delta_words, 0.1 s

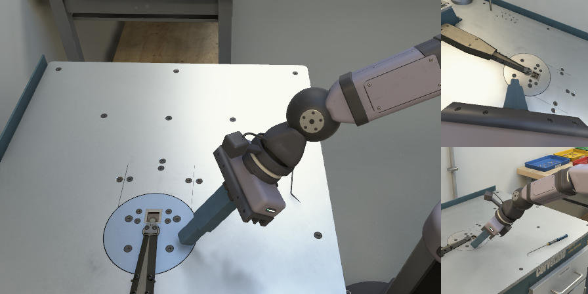R -50 595 359, -63 75 -21, -32 -1 95, 0. Camera 612, 0 74 68, 100 0 0

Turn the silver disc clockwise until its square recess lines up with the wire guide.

R right 4 up 23 away 2 tipaway 0 open 1
